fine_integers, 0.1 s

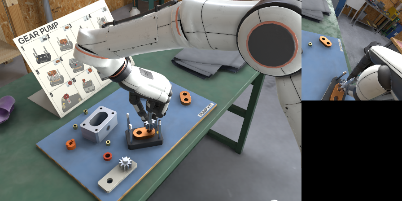R 568 -122 115, 0 1 -100, -68 -74 0, 0, tips 22 51 177, 23 80 178, 9 64 89, -14 61 79, -31 60 72. Base. Camera 199 396 708, 44 -62 -64, -82 -58 0
56834,-12210,11507,-29215,11417,25,9,2194,5060,17651,2294,7988,17827,926,6412,8915,-1424,6090,7908,-3131,5976,7187,0,0,0

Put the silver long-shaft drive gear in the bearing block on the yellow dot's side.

56951,-12049,11334,-29214,11410,23,0,2429,6748,17140,2576,6334,17219,920,6421,8917,-1477,6065,7947,-3069,5972,7189,4,1,1
